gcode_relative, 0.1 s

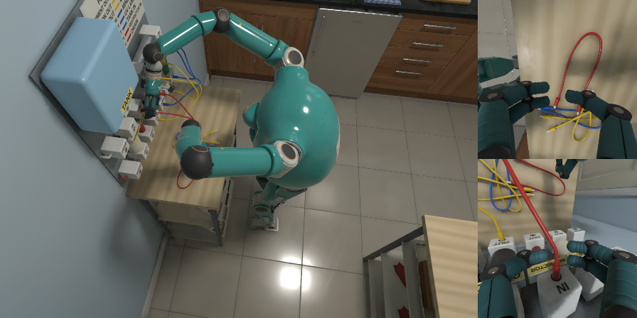R 543 68 1145, 8 46 -88, -10 89 45, 26, tips 0 -22 129, 12 21 130, -12 21 130. L 358 154 961, -2 1 -100, 100 1 -2, 21, tips 0 19 130, 12 -19 130, -12 -18 130. Base. Camera 94 749 2109, 7 -48 -88, -99 -15 0

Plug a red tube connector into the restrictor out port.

T1 G91 G1 X-3.5 Y-5.7 Z8.6 A-0.4 B0.0 C-0.5 S26.1
T2 G91 G1 X0.0 Y0.0 Z0.0 A0.0 B0.0 C0.0 S20.4
